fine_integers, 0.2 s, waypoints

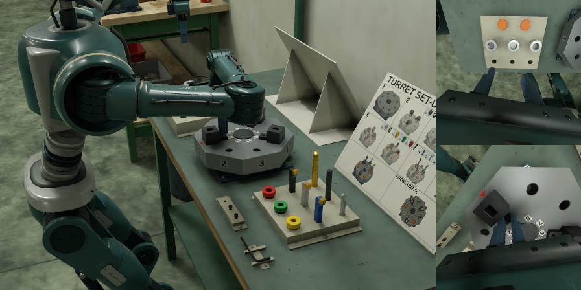R 401 -11 106, 0 0 -100, 52 85 0, 13. L 405 360 282, 0 0 -100, -22 -98 0, 54. Base. Camera -49 -1308 798, 28 84 -47, 94 -34 -4
40120,-1055,10558,8541,30225,27,1286,40474,36012,28185,31223,-3457,50,5370,0,0,0

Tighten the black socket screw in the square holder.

40089,-1011,10542,13382,28414,13,137,40473,36011,28183,31223,-3456,49,5370,16,10,4
